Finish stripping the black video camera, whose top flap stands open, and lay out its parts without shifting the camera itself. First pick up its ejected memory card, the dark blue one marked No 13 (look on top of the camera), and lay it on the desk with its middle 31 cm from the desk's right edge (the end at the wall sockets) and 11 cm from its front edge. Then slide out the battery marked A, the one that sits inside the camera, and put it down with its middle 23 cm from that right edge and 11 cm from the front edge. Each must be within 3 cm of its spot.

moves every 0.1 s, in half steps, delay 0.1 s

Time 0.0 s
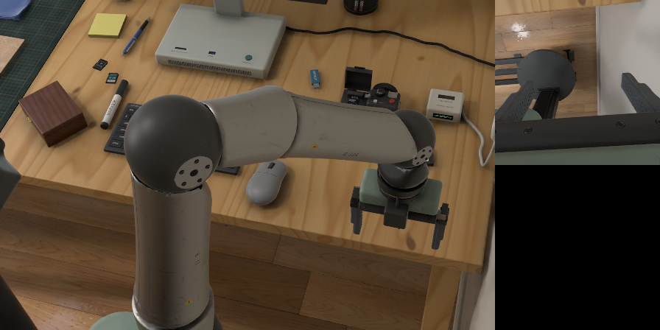C551 R530755414500600500596500473110e466647376

hold
R498500504
R498502510500500500495
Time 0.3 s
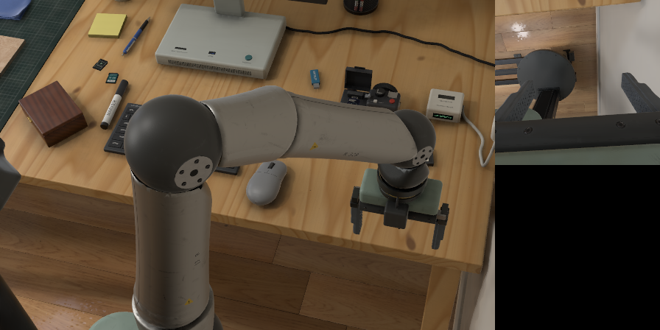C551 R530755414500600500596500473110e466647376

R498502521
R497504532500500500493
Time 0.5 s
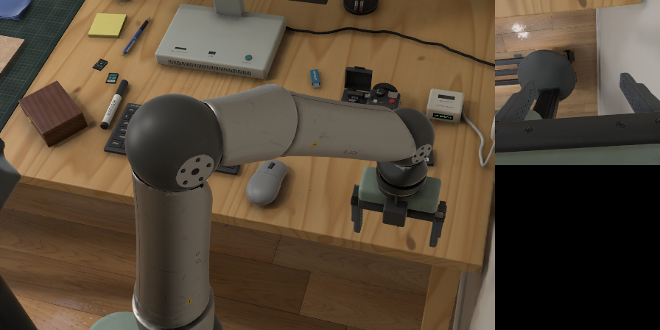C551 R530755416500600500596500473105e466647376

R496506545
R494508558500500500493
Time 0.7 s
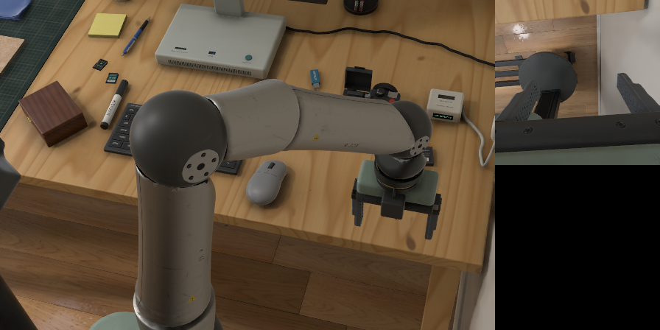C551 R529756420500600500596500473099e467647378

R491508566
R492510573500500500492
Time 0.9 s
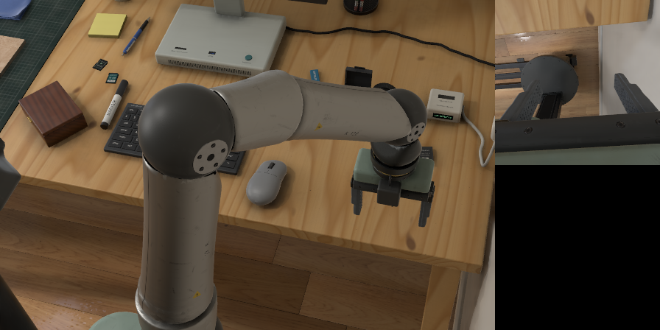C551 R528757429500600500596500473092e470649383

R492510579
R490510583500500500491
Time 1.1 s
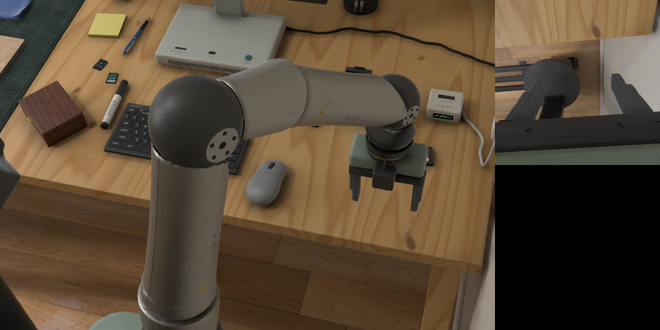C551 R527757435500600500596500473084e471649385

R488512587
R490514592503500500491
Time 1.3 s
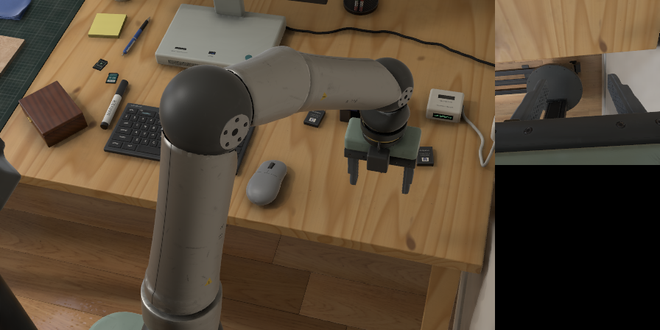C551 R526759445500600499596499473075e473651390

R488512593
R488510593500500500492
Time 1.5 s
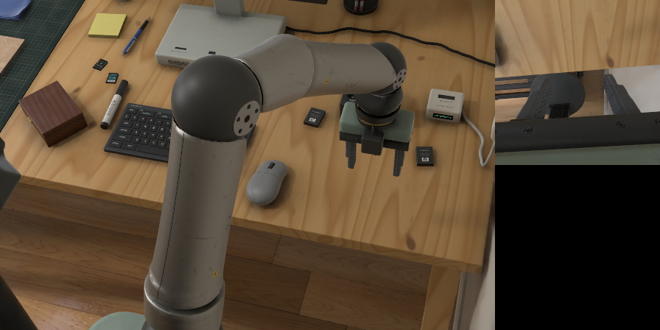C551 R525760455500600500596500473066e476653396

R490512592
R490514589501500499493
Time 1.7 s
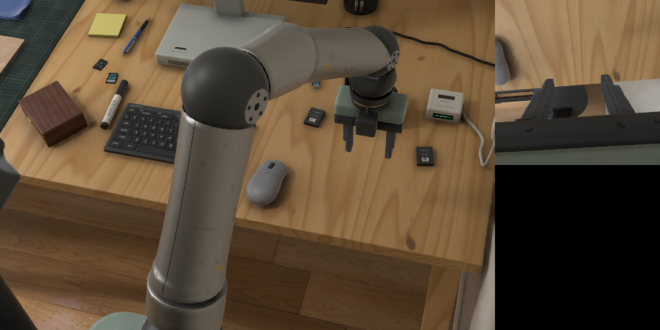C551 R523761466500600499596500473058e477656402

R490512586
R490510580500500500494
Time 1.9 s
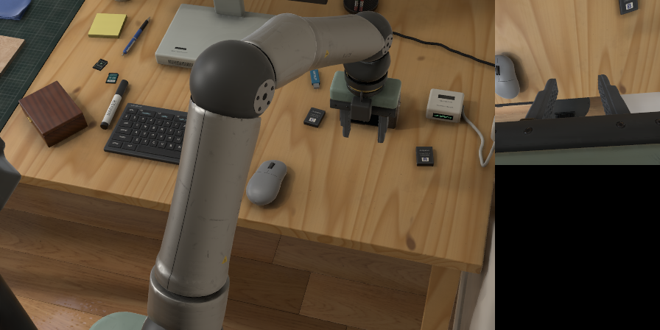C551 R522763475501600500596499473051e479659408

R490508575
R492508568503500500496
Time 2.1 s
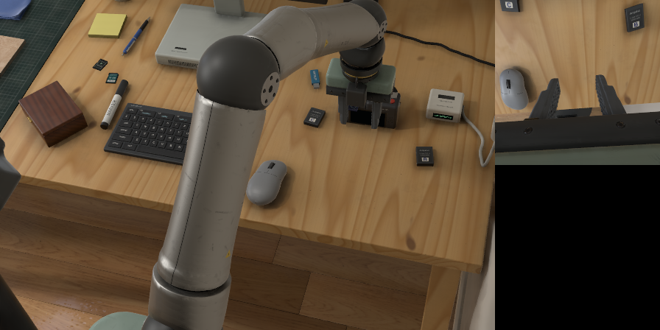C551 R521764486500600499596499473045e481665417

R494508558
R494506546500500500500
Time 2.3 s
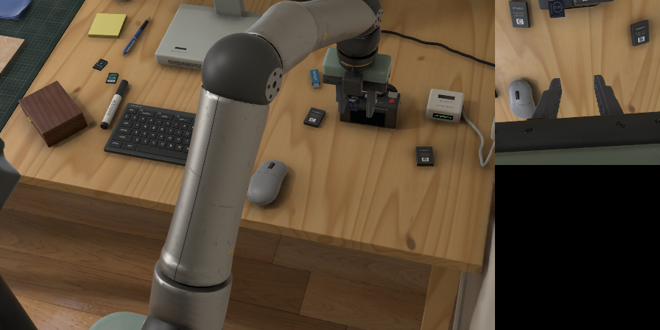C551 R520765491500600500596500472041e481666419

R494504535
R498504524
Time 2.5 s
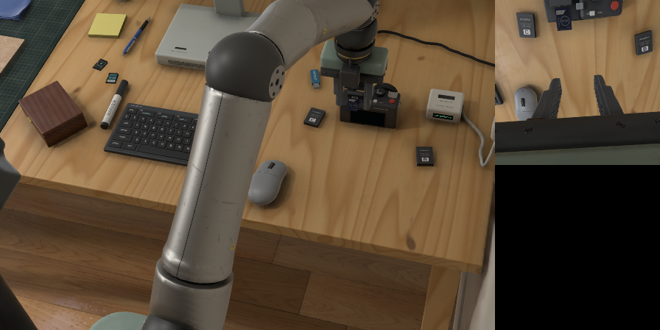C551 R519765497500600500596500473041e482670424

R498502513
hold
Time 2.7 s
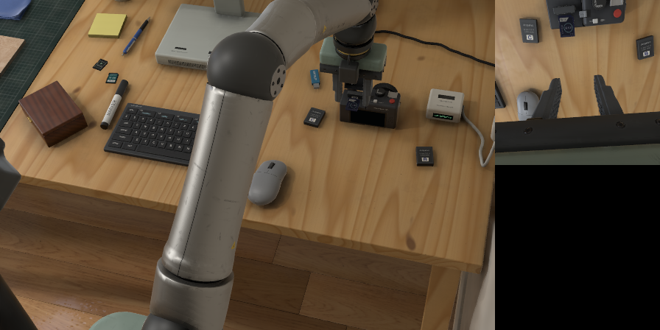C551 R519766498500600500596500472041e482671425

hold
hold
R501502504
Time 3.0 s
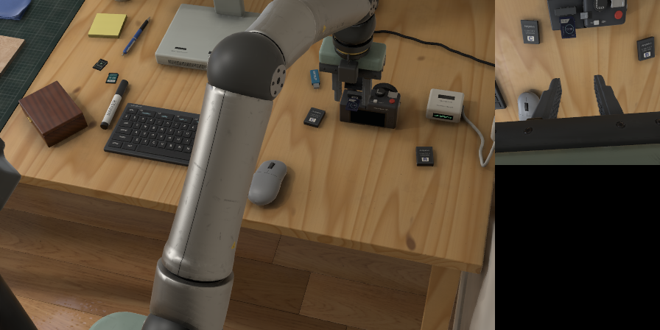C551 R519766499500600500596500473041e482671425

R503504509500500500497
R501510516
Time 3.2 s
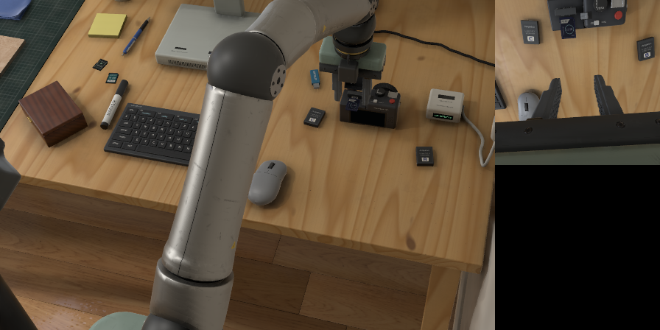C551 R519766499500600500596500473041e482671425

R501514521
R502520528
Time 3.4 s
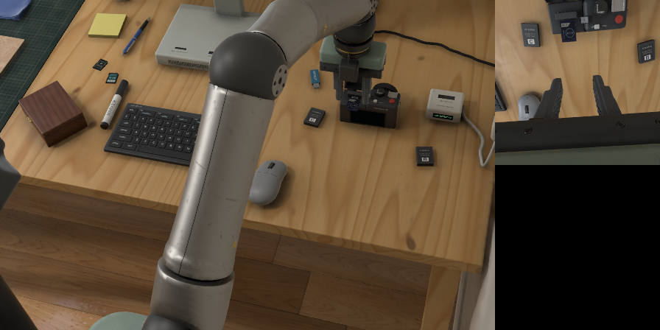C551 R519767500500600500596500473038e482673427

R503526530
R502530528
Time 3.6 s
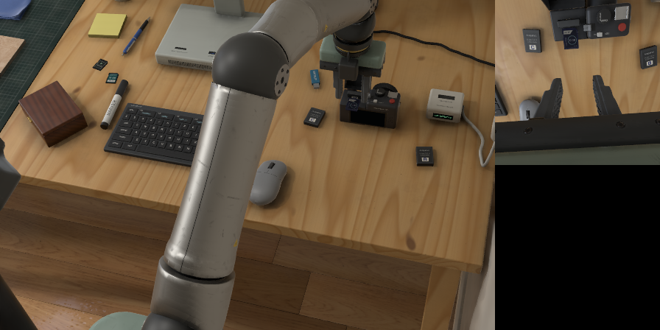C551 R519769503500600500596500473038e483675429

R502534523
R502536520501500499497
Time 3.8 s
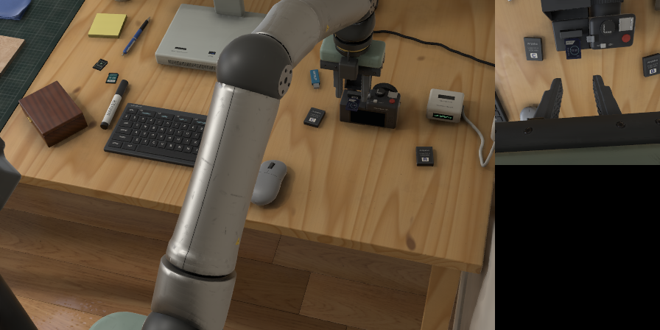C551 R520772507500600500596500473038e484679432

R502536514
R501532510
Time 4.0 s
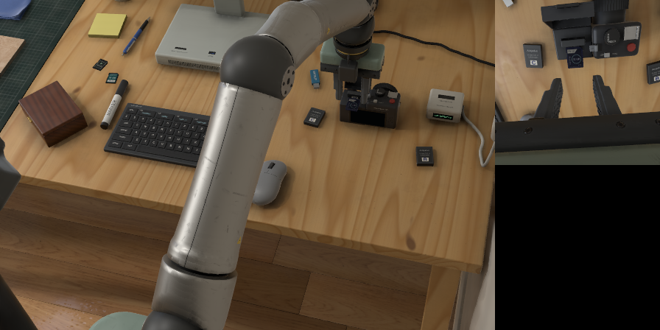C551 R520777509501600500596499473035e485682435

R500530506
R500520503
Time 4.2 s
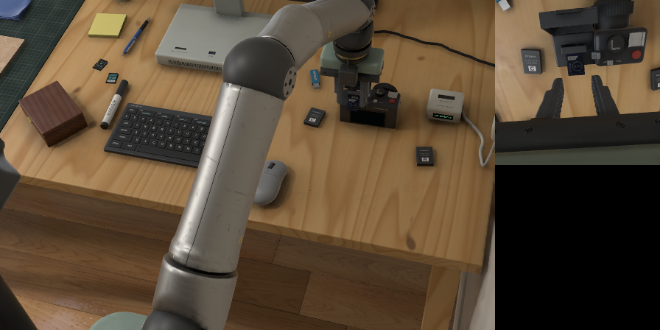C551 R520781510501600500596499473035e485684437

R500512500
R500506500
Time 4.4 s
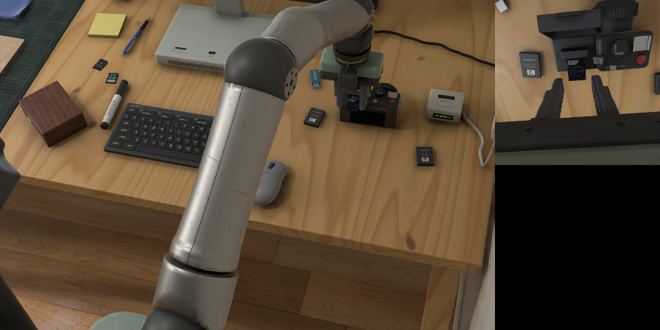C551 R520782510501600500596499473035e485685437

hold
hold
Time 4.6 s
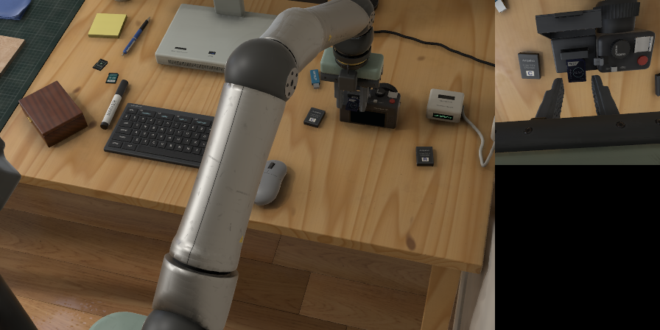C551 R520783510501600500596499473035e485685437

R500504500
R500508500
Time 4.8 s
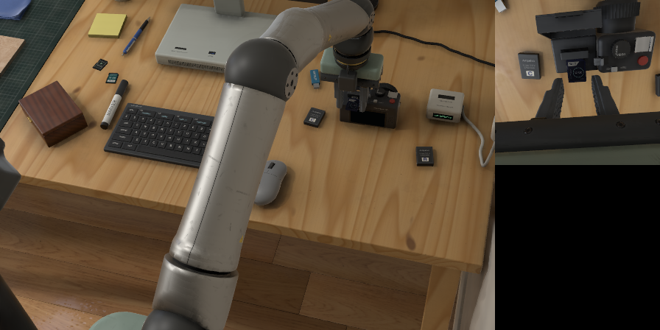C551 R520783510501600500596499473035e485685437

R500510500
R500512500
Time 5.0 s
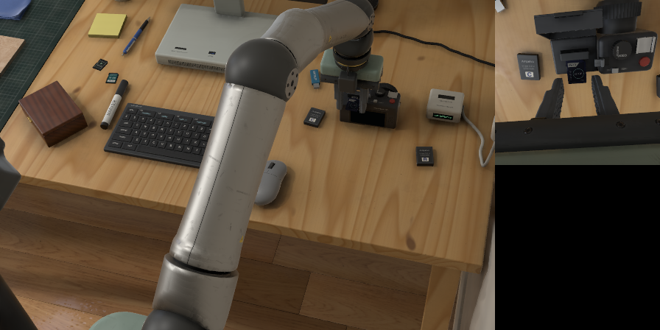C551 R520785510501600500596499473035e486685437

R500512500
R500508500
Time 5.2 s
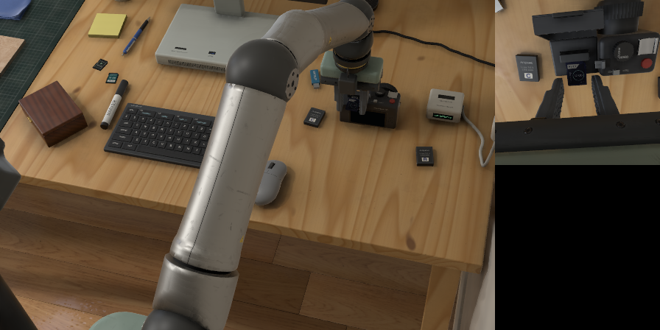C551 R520786510501600500596499473035e486686438

hold
R500502500500500500497
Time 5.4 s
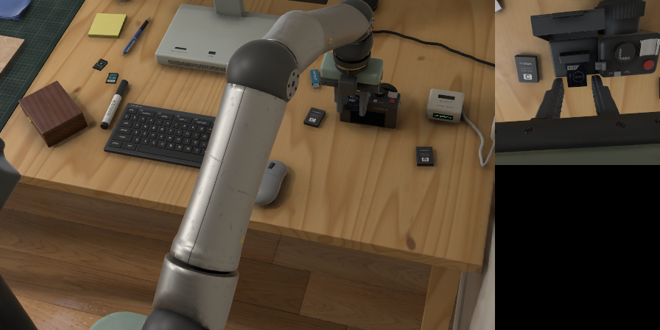C551 R520786510501600500596499473035e486686438

R500500500500500500496
hold
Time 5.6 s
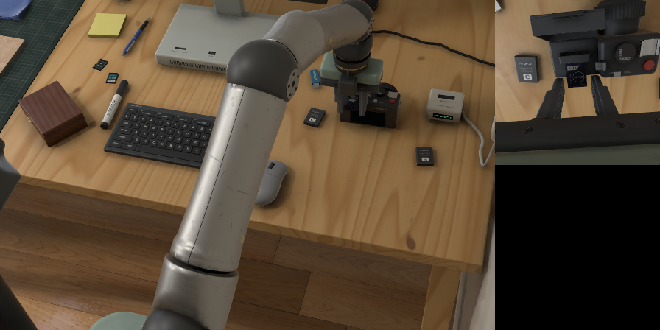C551 R520787510501600500596499473031e486686438

R500500500500500500497
hold
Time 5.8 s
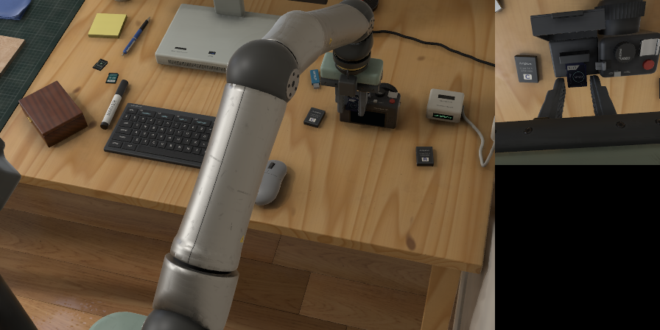C551 R520787510501600500596499473028e486686438

R500500500500500500497
hold
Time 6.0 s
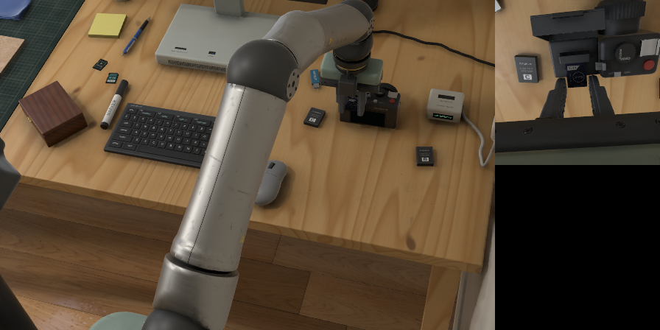C551 R520787510501600500596499473025e486686438

R500500500500500500497
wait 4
R501498499
R500492497
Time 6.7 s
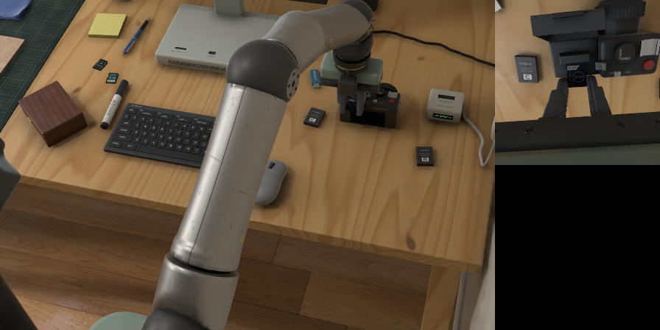C551 R520787510501600500596499473024e486686438

R497486494
R496482490
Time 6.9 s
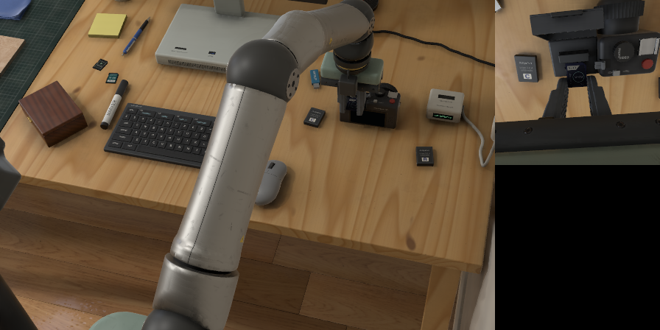C551 R520786510501600500596499473024e486686438

R495480486
R492480480
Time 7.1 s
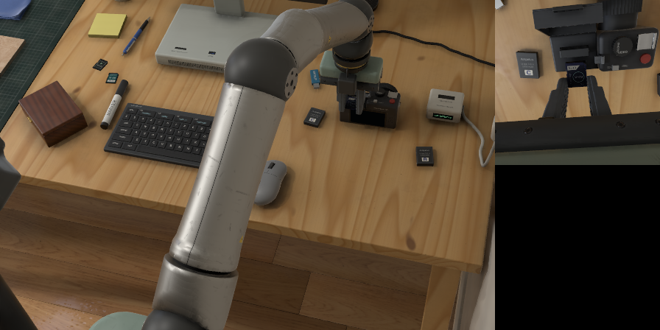C551 R519784509501600500596499473024e485684436

R487480471
R484482465
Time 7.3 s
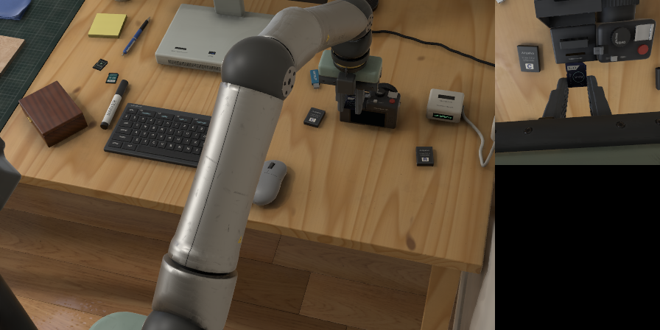C551 R519782507501600500596499473024e484681435

R484486460
R483490456
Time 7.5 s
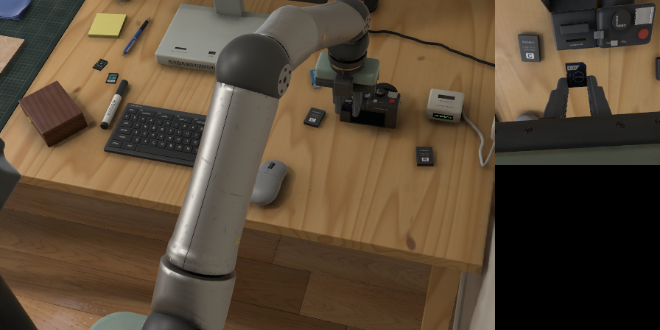C551 R517780503501600501596499473024e483677432

R482492454
R480496453499500501500
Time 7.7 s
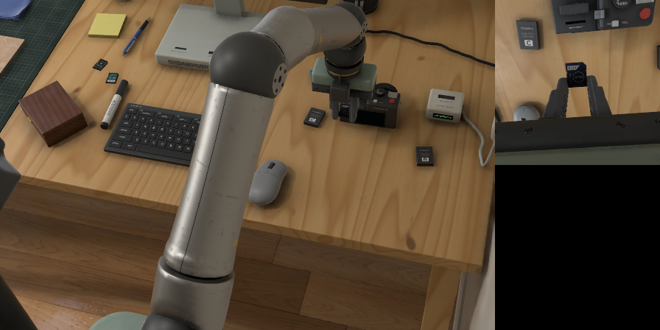C551 R515779498501600501596499473024e481674428

R481500450
R479506448
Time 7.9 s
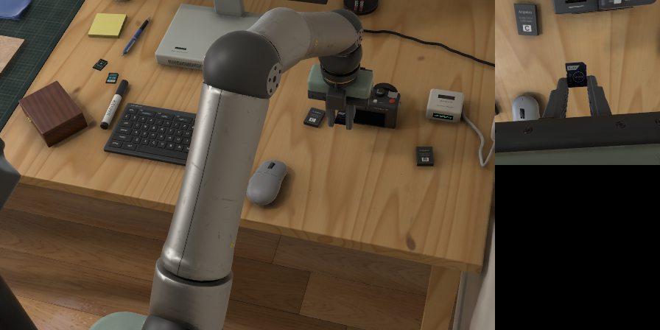C551 R513778493501600500596499473024e480670425

R478510447
R479514448
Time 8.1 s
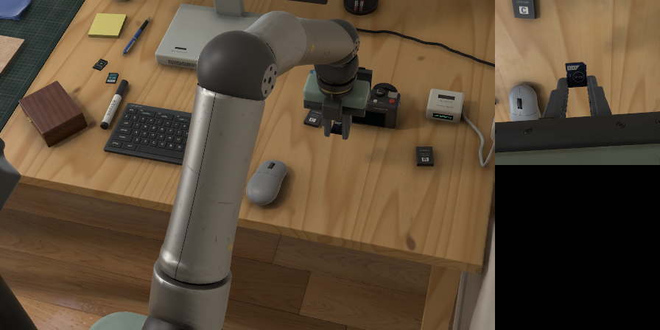C551 R511779487500600500596500473024e479667421

R480520453
R482526457
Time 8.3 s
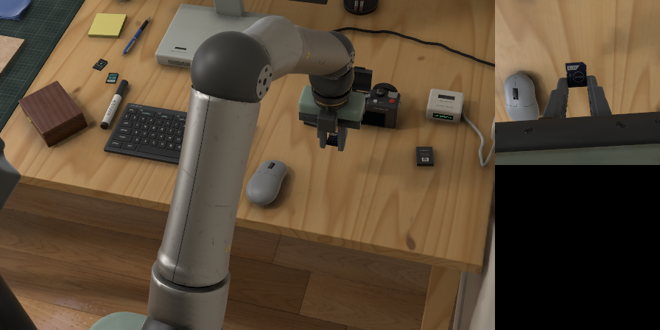C551 R508781480500600500596500473024e477664417

R486530464
R488536470
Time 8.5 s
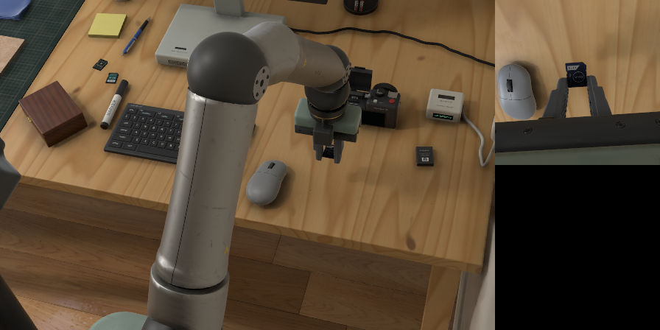C551 R506784475500600500596500473024e477663416

R491540478
R493540487
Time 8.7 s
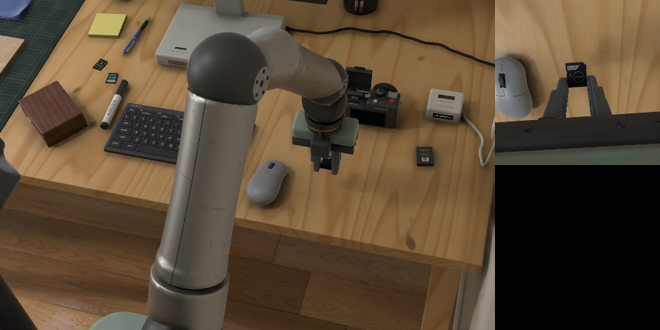C551 R505787473500600500596500473024e477663417

R496536493
R497532494
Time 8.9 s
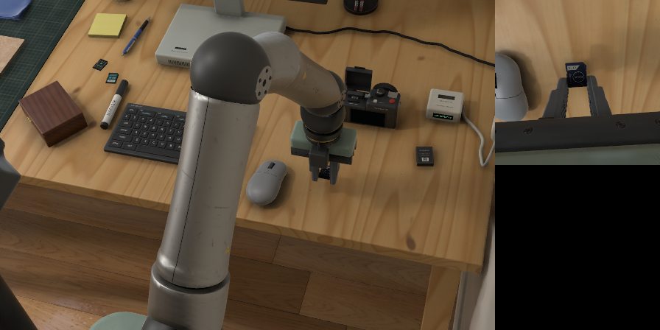C551 R504791471500600500596500473024e478665418

R499528496
R499522499
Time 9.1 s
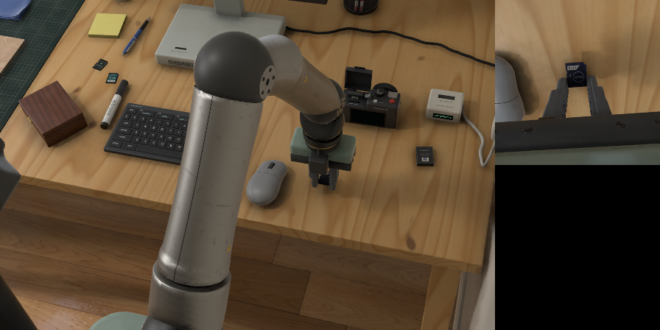C551 R504795471500600500596500473024e479666420

R500516500
R500510500
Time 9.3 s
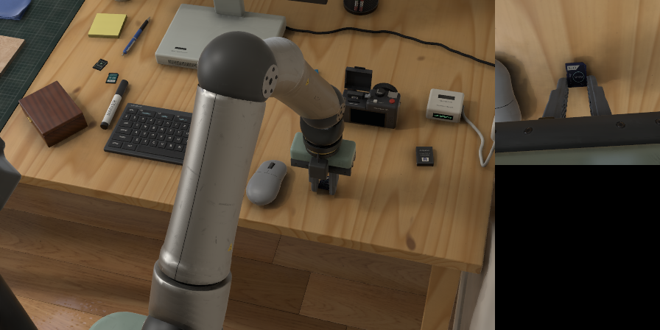C551 R504798470500600500596500473024e480667421

R501504501
hold
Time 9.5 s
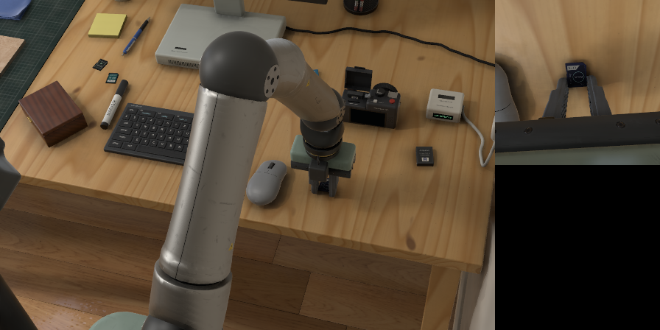C551 R504799470500600500596500473024e480668422

hold
hold
